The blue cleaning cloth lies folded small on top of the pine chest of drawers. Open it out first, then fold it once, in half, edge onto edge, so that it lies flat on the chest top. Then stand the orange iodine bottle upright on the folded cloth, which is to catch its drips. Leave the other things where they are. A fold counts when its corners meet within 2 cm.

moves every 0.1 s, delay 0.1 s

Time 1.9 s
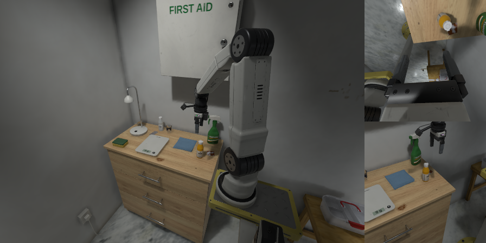C527 R524596422500600500540500592068

hold
R501505504500509500500
R503514509500523500500
R504520513500532500500
R504521514500535500500
R504520514500536500500
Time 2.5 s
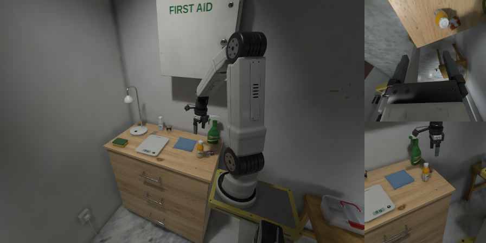C527 R526603426500600500568500573068

R505520514500536500500
R505521515500536500500
R504521514500535500500
R504521514501535500500
R504520514501535500500
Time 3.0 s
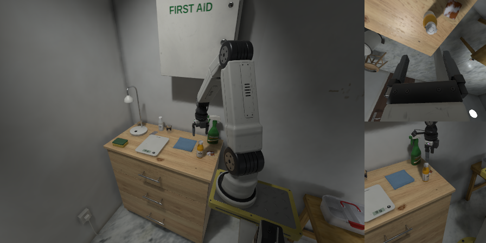C527 R528613434500600499599500517068

R505520514500536500500
R505521514500536500500
R503516511500526500500
R501507505500512500500
hold
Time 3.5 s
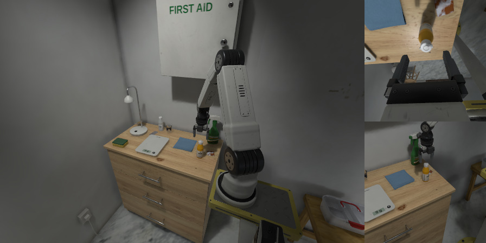C527 R530623440500600500593500462068

hold
R501513499
R502527499
R502534499
R501533499
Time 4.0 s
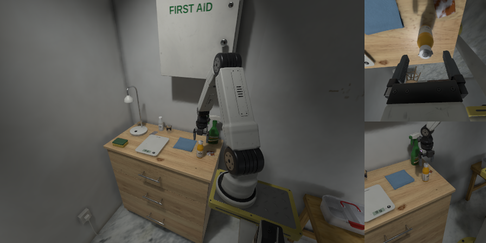C527 R530630440500600500592500462068

R500532500
R500530500
R500519500
hold
hold
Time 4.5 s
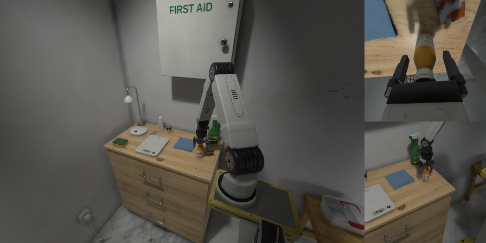C527 R531644440500600500592500462068

R500500500500500500493
R500500500
R500500500500500500493
hold
R500500500500500500493
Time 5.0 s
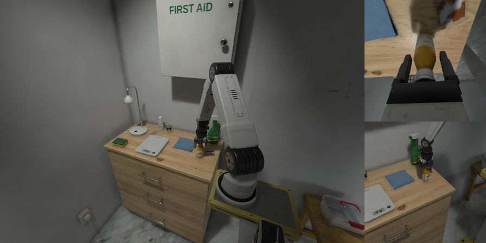C527 R531644440500600500592500462055

hold
R500500500500500500493
hold
R500500500500500500493
hold
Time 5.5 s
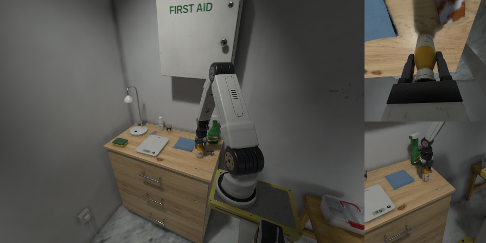C527 R531644440500600500592500462041

hold
hold
hold
hold
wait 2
R500500500500500500512
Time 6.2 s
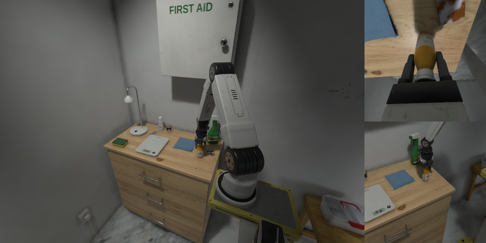C527 R531644440500600500592500462041

hold
hold
hold
R500500499500500500515
R500500498
